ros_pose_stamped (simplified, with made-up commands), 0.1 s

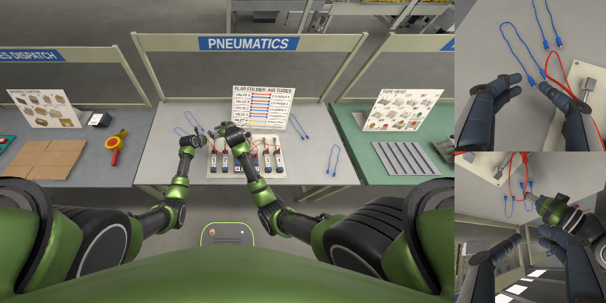R 623 77 261, 41 67 -62, -81 58 8, 27, tips 0 -23 145, 12 21 147, -12 21 147. L 662 203 102, 51 33 -79, 33 -93 -18, 27, tips 0 22 145, 12 -22 147, -12 -21 146. Base. Head 0 60. Camera 101 1 937, 50 0 -87, 0 -100 0
right_pose: {position: {x: 0.6226, y: 0.0770, z: 0.2612}, orientation: {x: -0.396, y: 0.808, z: 0.233, w: 0.369}}
right_gripper: {position: 0.0268}
right_thumb: {thumb_x: 0.0000, thumb_y: -0.0227, thumb_z: 0.1452}
right_index: {index_x: 0.0115, index_y: 0.0213, index_z: 0.1469}
right_middle: {middle_x: -0.0115, middle_y: 0.0209, middle_z: 0.1466}
left_pose: {position: {x: 0.6615, y: 0.2033, z: 0.1017}, orientation: {x: -0.938, y: -0.132, z: -0.291, w: 0.136}}
left_gripper: {position: 0.0266}
left_thumb: {thumb_x: 0.0000, thumb_y: 0.0224, thumb_z: 0.1453}
left_index: {index_x: 0.0115, index_y: -0.0215, index_z: 0.1467}
left_middle: {middle_x: -0.0115, middle_y: -0.0210, middle_z: 0.1463}
base: {forward: 0.0000, left: 0.0000, turn_left: 0.000}
head: {pan: 0.002, tilt: 1.046}

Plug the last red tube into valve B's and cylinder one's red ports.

right_pose: {position: {x: 0.6221, y: 0.0771, z: 0.2614}, orientation: {x: -0.396, y: 0.808, z: 0.233, w: 0.369}}
right_thumb: {thumb_x: 0.0000, thumb_y: -0.0228, thumb_z: 0.1452}
right_index: {index_x: 0.0115, index_y: 0.0211, index_z: 0.1474}
right_middle: {middle_x: -0.0115, middle_y: 0.0206, middle_z: 0.1469}
left_pose: {position: {x: 0.6543, y: 0.1979, z: 0.1095}, orientation: {x: -0.907, y: 0.011, z: -0.371, w: 0.201}}
left_gripper: {position: 0.0265}
left_thumb: {thumb_x: 0.0000, thumb_y: 0.0227, thumb_z: 0.1453}
left_index: {index_x: 0.0115, index_y: -0.0216, index_z: 0.1468}
left_middle: {middle_x: -0.0115, middle_y: -0.0209, middle_z: 0.1464}
